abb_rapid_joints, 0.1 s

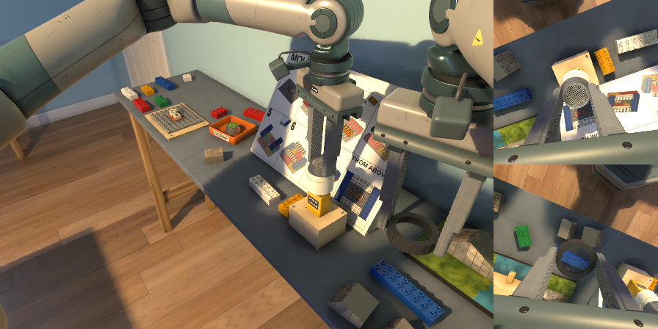R joints 101 19 -84 86 -79 100 -138, 628 -49 232, -2 0 -100, -45 90 1, 58. L joints 108 33 -104 91 105 -85 55, 650 190 176, 0 0 -100, 0 100 0, 39. Torso joints 631. Camera 342 -256 559, 27 77 -58, 92 -38 -6
T_ROB_R: MoveAbsJ [101.1,18.7,-84.1,86.0,-79.1,100.2,-137.6], vmax, fine, tool0;
T_ROB_R: g_MoveTo 58.3;
T_ROB_L: MoveAbsJ [108.2,33.4,-104.5,91.4,105.1,-85.4,55.4], vmax, fine, tool0;
T_ROB_L: g_MoveTo 39.3;
Set_torso [630.6];

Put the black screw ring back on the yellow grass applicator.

T_ROB_R: g_MoveTo 48.7;
T_ROB_L: MoveAbsJ [108.2,33.4,-104.5,91.2,105.2,-85.5,55.3], vmax, fine, tool0;
T_ROB_L: g_MoveTo 56.3;
